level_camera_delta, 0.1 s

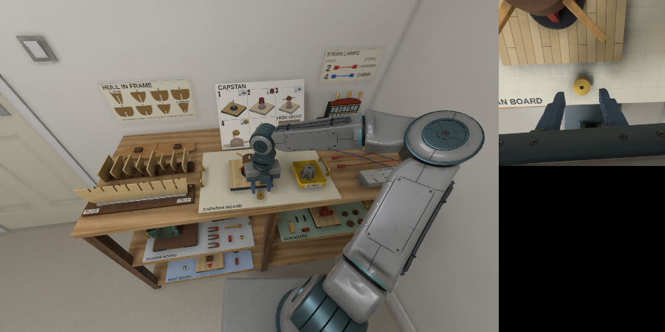R 42 547 431, 0 100 0, 99 0 16, 46. Camera 613, 0 71 71, 100 0 0

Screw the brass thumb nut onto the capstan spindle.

R500505500500500500500
